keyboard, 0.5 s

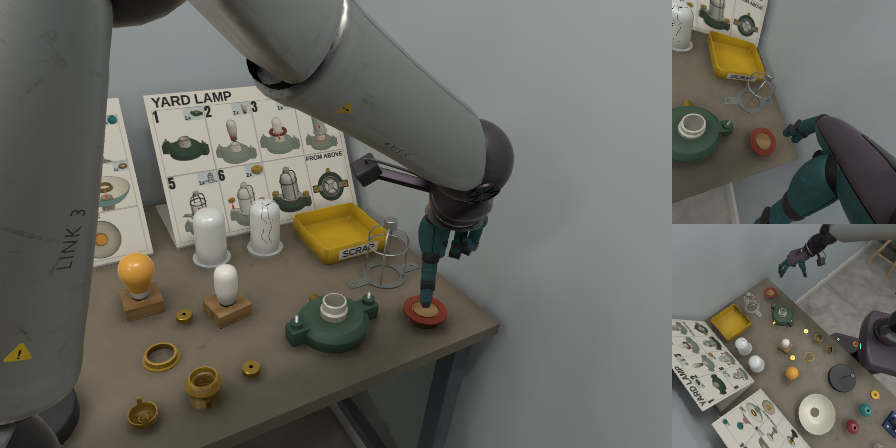R 149 381 541, 0 100 0, 25 0 97, 96, tips 15 -12 123, 24 105 124, 6 106 125, -10 40 66, -22 39 60. Camera 558, 3 50 86, 100 -6 0

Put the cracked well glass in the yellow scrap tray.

> a3 w3
